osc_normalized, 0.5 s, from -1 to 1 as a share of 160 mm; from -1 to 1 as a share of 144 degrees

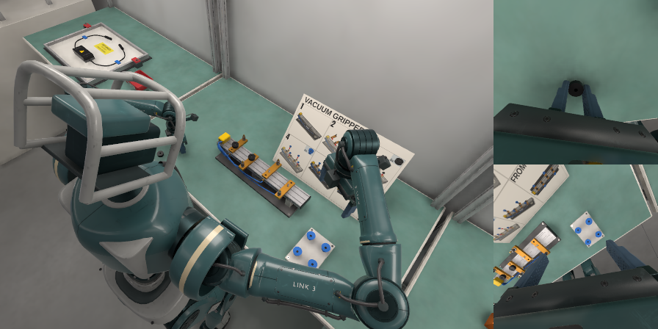R 386 -350 276, 0 0 -100, -55 -83 0, 110. L 386 295 15, 1 0 -100, -51 -86 0, 26. Base. Camera -68 -392 923, 48 36 -80, 60 -80 0

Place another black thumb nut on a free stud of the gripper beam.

[0.000, 0.000, 0.000, 0.000, 0.000, 0.000, -1.00, 0.040, -0.211, 0.296, -0.002, 0.002, 0.052, 1.00, 0.000, 0.000, 0.000]
